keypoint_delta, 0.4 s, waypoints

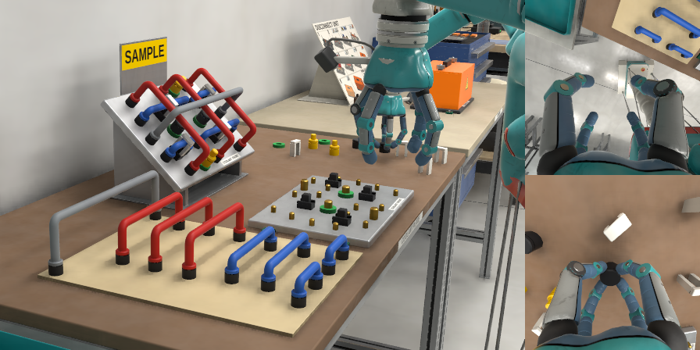R 322 443 1865, 0 100 0, -2 0 -100, 22, tips 0 -20 123, 16 0 122, 0 16 123, -20 0 123. L 167 222 914, 0 100 1, -69 0 72, 70, tips 0 42 123, 41 0 123, 0 -41 123, -41 0 123. Base. Camera 477, 1 27 96, 100 -3 0

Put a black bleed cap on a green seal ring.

R497462495498499484504499515t500517491i482499490m499480489r523499487 L500500500t500500500i501500500m500499500r499500500
